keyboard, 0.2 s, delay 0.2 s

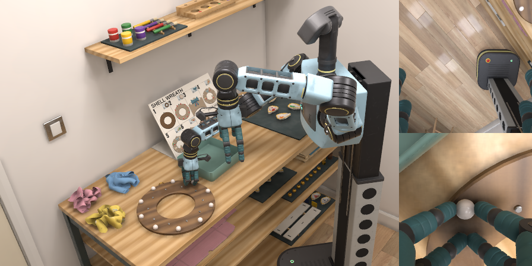R -169 1210 1558, -14 99 -3, 26 1 -96, 15, tips 18 -16 131, 19 16 131, -19 8 131, -19 -5 131. L 19 718 1077, 0 100 0, -9 0 100, 112, tips 19 66 131, 19 -66 131, -19 -66 131, -19 66 131. Base. Camera 1242, -5 53 85, 99 10 0

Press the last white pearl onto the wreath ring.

R> r4 s1 x3 thumb 0 -2 1 index 0 2 0 middle 0 2 1 ring 0 -2 1
